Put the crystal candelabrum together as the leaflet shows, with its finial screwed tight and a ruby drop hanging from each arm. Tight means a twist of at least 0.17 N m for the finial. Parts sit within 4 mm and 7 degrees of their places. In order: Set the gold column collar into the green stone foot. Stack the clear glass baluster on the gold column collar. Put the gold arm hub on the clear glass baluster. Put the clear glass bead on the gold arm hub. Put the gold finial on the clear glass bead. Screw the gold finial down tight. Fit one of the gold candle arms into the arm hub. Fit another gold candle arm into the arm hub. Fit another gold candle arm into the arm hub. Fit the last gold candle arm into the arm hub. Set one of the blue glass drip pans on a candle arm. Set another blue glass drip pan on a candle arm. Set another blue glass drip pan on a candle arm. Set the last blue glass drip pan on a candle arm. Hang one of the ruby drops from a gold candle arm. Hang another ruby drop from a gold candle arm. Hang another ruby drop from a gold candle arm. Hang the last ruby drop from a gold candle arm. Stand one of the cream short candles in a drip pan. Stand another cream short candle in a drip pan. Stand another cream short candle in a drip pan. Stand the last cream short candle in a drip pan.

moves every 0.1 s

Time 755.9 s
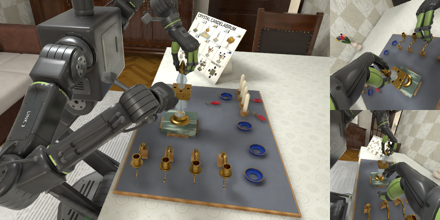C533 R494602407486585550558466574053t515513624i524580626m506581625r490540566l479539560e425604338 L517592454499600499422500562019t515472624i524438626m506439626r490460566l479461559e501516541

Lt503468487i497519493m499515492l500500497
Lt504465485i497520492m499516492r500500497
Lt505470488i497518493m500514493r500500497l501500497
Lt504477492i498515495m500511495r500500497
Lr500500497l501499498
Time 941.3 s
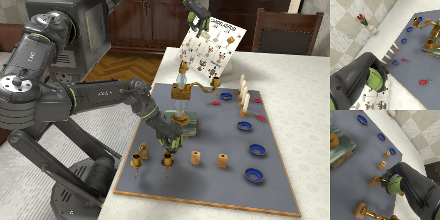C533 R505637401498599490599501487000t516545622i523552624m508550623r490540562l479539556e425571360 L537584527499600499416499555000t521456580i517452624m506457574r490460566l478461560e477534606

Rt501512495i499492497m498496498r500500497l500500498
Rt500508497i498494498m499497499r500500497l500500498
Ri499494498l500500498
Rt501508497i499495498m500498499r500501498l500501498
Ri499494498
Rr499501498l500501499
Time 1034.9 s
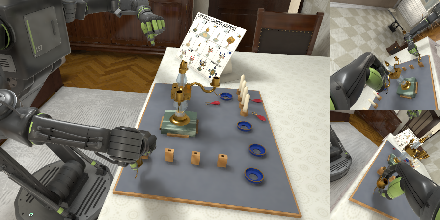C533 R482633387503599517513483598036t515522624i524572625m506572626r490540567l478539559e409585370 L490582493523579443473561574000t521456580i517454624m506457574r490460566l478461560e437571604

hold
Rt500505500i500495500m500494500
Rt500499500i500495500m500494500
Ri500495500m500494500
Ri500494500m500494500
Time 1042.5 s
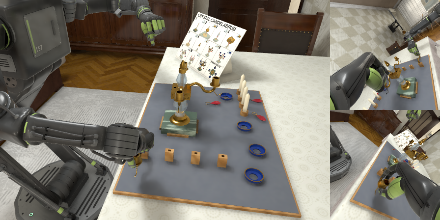C533 R480631387503598517513483598032t515523624i524570625m506570625r490540565l479539560e406585368 L490582493523579443473561574000t521456580i517454624m506457574r490460566l478461560e437571604

R501500500t500503500i500498500m500498500r500500502
Rt501508499i499496499m500496499r500501500l500500499
Rt501516496i499492498m500492498r500500497l501500497
Rt499498500i500501500m500500501r500500501l501500500
Rt499494501i501504501m500503501l500500501
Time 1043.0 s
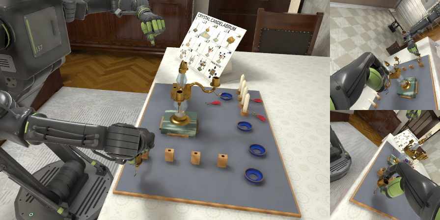C533 R481631387503599517513483598023t515529623i523566625m506567625r490540565l479539559e407585368 L490582492523579443473561574000t521456580i517454624m506457574r490460566l478461560e437571603

R499500501t499493502m500503501
hold
Rt500499500
Rt500508499i500496500m500494499
hold
Rt500506500i500495500m500495500
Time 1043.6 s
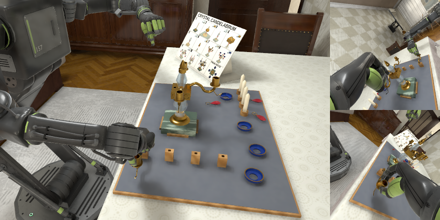C533 R481631387503598517513483598022t515528624i524565625m506564625r490540566l479539559e407585368 L490582493523579443473561574000t521456580i517454624m506457574r490460566l478461560e437571604

Rt500499500i500495500m500501500
Ri500495500m500501500
Ri500495500
Ri500495500
Rt501506499i499498499m500498499
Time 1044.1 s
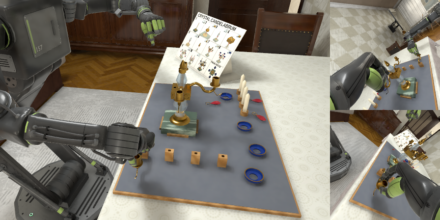C533 R481631387503598517513483598020t514527625i524559626m506565625r490540566l479539559e407585368 L490582493523579443473561574000t521456580i517454624m506457574r490460566l478461560e437571604

Rt502515497i498495498m500494498r500500497l500501498
Rt502517495i498494497m500493497l501500497
Rt502517495i499492497m499493498r500500497l501501497
Rt502521493i498490496m499491496r500500497l501501498
Rt503522492i498489496m499490496r500500497l500500498
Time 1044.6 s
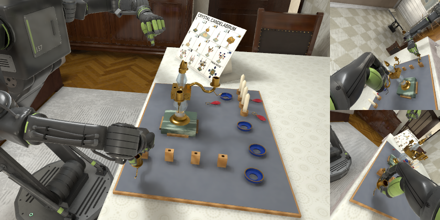C533 R481631387503599517513483598016t514530624i523558625m506564625r490540562l479540556e407585368 L490582492523579443473561574000t521456580i517454624m506457574r490460566l478461560e437571603

Rt503523492i498489496m500489496r500500497l500500498
Rr500500497l500500498
Rl500501498
Rr500501497l500501498
hold
hold
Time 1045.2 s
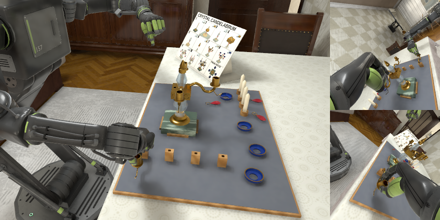C533 R481631387503599517513483598015t514530624i524558625m506563625r491541557l479541552e407585368 L490582492523579443473561574000t521456580i517454624m506457574r490460566l478461560e437571603

Rm499489495r499501499l500501499
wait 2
Rt502512497i499495498m500494498
Rt501500500i500501500m501500500
Rt500498500i500502500m500502500r501500500
Rt500497500i500503500m500504500
Rm500503500
Rm501500500
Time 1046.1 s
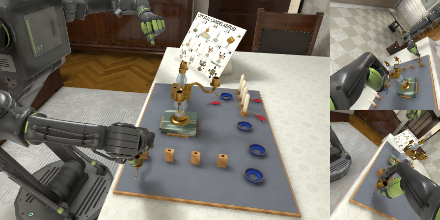C533 R481631387503598517513483598023t514526624i524561625m506567625r491542556l478542551e407585368 L490582493523579443473561574000t521456580i517454624m506457574r490460566l478461560e437571604

Rt500496500i500508500m500503500r500498502l500499501
Rt501496500i500508500r499499506l501497503
Rt501498500i500507500r499499506l501498506
Rl500499505
R500502500r500500502
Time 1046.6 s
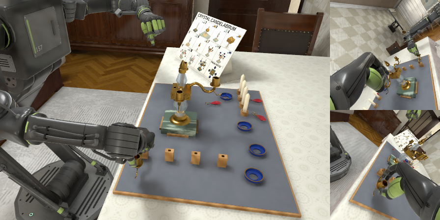C533 R481631387503598517513483598032t515523624i524570625m506570625r490540563l479539557e407585368 L490582493523579443473561574000t521456580i517454624m506457574r490460566l478461560e437571604

R500503500r500500502l500500502
R500504500r500500502
R499505500r500500502l500500502
R499505500
hold
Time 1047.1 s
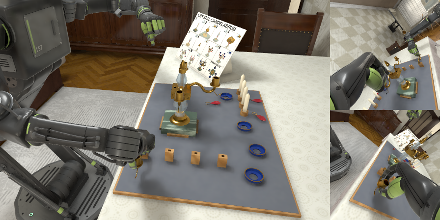C533 R481633387503598517513483598032t515523624i524570625m506570625r490540565l478539559e407586369 L490582493523579443473561574000t521456580i517454624m506457574r490460566l478461560e437571604

R500501500
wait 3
R500501500t500503500m500499500
Rt501511498i499496500m500496499r500500499l501500498
Rt501519495i499492498m500492497r500500497
R500501501t502520494i499490498m500490497l501500497
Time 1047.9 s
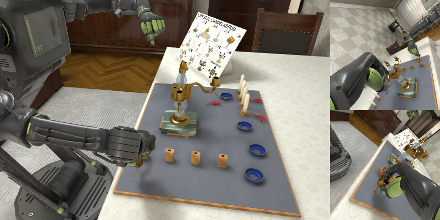C533 R481633386503599517513483598019t515531623i523565624m506565623r490540564l479539558e408586369 L490582492523579443473561574000t521456580i517454624m506457574r490460566l478461560e437571603

Rt499495501i501502501m500503502r500500502l500500502
Rt499493502i501504502r500500502l500500502
Rt500500501i500501501m500501501r500500502
Rt501516496i499493498m500492497r500501498l500500499
Rt503529489i498486495m500486494r500500497l500500497
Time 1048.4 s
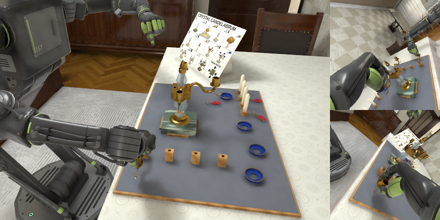C533 R482633386503599517513483598018t515530624i523564624m506563624r490540564l479539558e408586369 L490582493523579443473561574000t521456580i517454624m506457574r490460566l478461560e437571603

Rt503532486i498486495m499487494r500500497
Rt503531487i498486496m499487495r500500497l501500497
Rr500500497
R499501502500500500500r500500497l501501498
Rt504531486r500501497l500500498
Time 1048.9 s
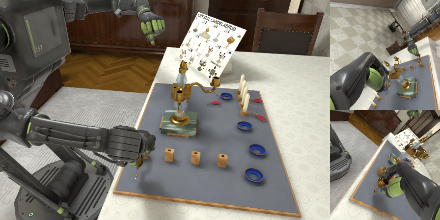C533 R481633386503599516513484598016t515531624i523562625m505561624r490540559l479540554e408586369 L490582492523579443473561574000t521456580i517454624m506457574r490460566l478461560e437571603

R500501502
Rr500501498l500500498
hold
hold
Ri498487495r499501499l500501499
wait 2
R499501501502500500500r500501499l500501499
R499501501504500500500
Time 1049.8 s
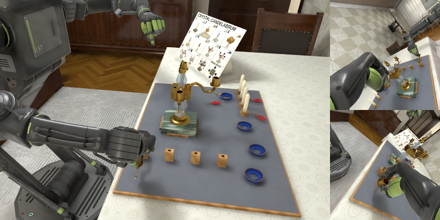C533 R481633386503598518513482597015t515532624i524562625m505561624r490542556l478541551e408586369 L490582492523579444473561574000t521456580i517454624m506457574r490460566l478461560e437571603

R500501501505500499500
R500501501504500499500
R499500501504500499500
R499499501
R500498502
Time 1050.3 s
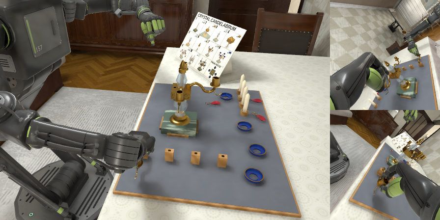C533 R481633386504597522513477596016t515532624i524563625m505562625r490543556l478542551e408586370 L490582492523579444473561574000t521456580i517454624m506457574r490460566l478461560e437571604

R500497502502500500500
R500496502
R500495502t503530487
R500495502
R500495501
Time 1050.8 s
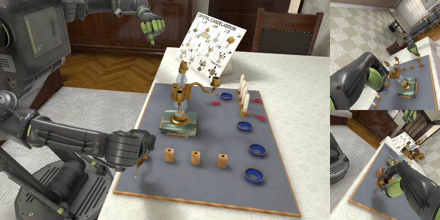C533 R482631386503597523513477596016t515532624i524563625m505562625r490543556l478542551e409586370 L490582492523579444473561574000t521456580i517454624m506457574r490460566l478461560e437570604

R499495501
R499495501
R499496502i497486495m501486493
R500497502
hold
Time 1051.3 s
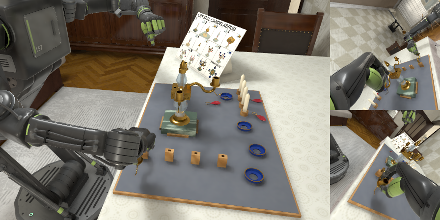C533 R482630386504597523513477596016t515532624i524563625m506562625r490543556l478542551e408585370 L490582492523579444473561574000t521456580i517454624m506457574r490460566l478461560e437570604

hold
R499499502
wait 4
R500498501
R500497501
R500496501
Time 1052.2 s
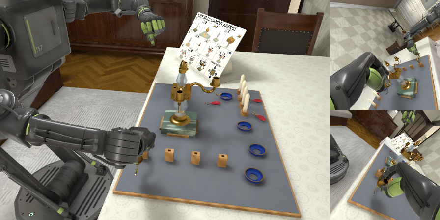C533 R482629386504597523513477596016t515532624i524563625m506562625r490543556l478542551e409585370 L490582492523579444473561574000t521456580i517454624m506457574r490460566l478461560e437571604

R499495501
R499495501500500500500
R499495501
R499495501500500500500
R499495501500500500500
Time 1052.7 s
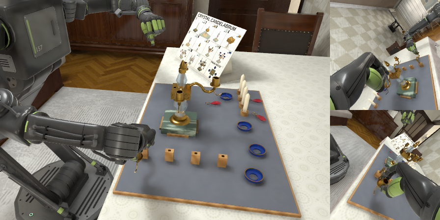C533 R482626386503597522513478597016t515532624i524563625m506562624r490543556l478542551e408584369 L490582492523579443473561574000t521456580i517454624m506457574r490460566l478461560e437571604

R499495501499500500500
R499496500
R499495500499500500500
R499495500
R499495500
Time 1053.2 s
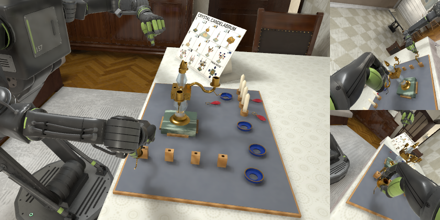C533 R482623386503598521513479597016t515532624i524563625m506562624r490543556l478542551e408583369 L490582493523579443473561574000t521456580i517454624m506457574r490460566l478461560e437571604

R499496500
R499497500
hold
Rt504529488m499486493
hold
